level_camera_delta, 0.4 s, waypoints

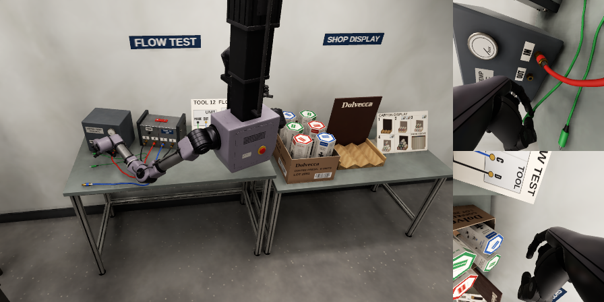R 301 819 1722, 92 35 16, -25 24 94, 13, tips 16 27 109, 23 66 110, 5 43 74, -11 40 66, -27 38 60. L -751 1117 1480, -63 78 5, 3 9 -100, 1, tips 15 -34 108, 22 -56 110, 5 -44 65, -12 -41 57, -27 -39 53. Base. Camera 1191, 2 59 81, 100 -3 0

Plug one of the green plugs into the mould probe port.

R500500500500500500499t500500500i500500500m500500500r500500500l500500500 L554473494489557504499t501494498i500507496m500499498r500499498l500499498 B500500500
